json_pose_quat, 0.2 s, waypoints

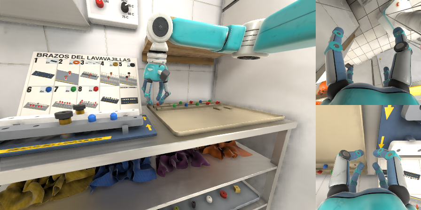R 478 -259 77, 24 -9 -97, 87 45 18, 35, tips 0 -24 123, 24 0 123, 0 24 123, -24 0 123. L 296 341 127, -1 0 -100, 0 -100 0, 126, tips 0 73 123, 73 0 123, 0 -73 123, -73 0 123. Base. Head -34 12. Camera 155 -52 136, 81 -55 -20, -56 -83 0
{"right": {"position": [0.478, -0.259, 0.077], "rotation": [0.129, 0.523, 0.842, 0.025], "gripper": 0.035, "thumb": [0.000, -0.024, 0.123], "index": [0.024, 0.000, 0.123], "middle": [0.000, 0.024, 0.123], "ring": [-0.024, 0.000, 0.123]}, "left": {"position": [0.296, 0.341, 0.127], "rotation": [0.000, 1.000, 0.000, -0.003], "gripper": 0.126, "thumb": [0.000, 0.073, 0.123], "index": [0.073, 0.000, 0.123], "middle": [0.000, -0.073, 0.123], "ring": [-0.073, 0.000, 0.123]}, "base": [0.000, 0.000, 0.000], "head": [-0.599, 0.203]}

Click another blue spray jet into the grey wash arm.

{"right": {"position": [0.480, -0.312, 0.066], "rotation": [0.173, 0.521, 0.835, 0.031], "ring": [-0.025, 0.000, 0.123]}, "left": {"position": [0.295, 0.341, 0.127]}}
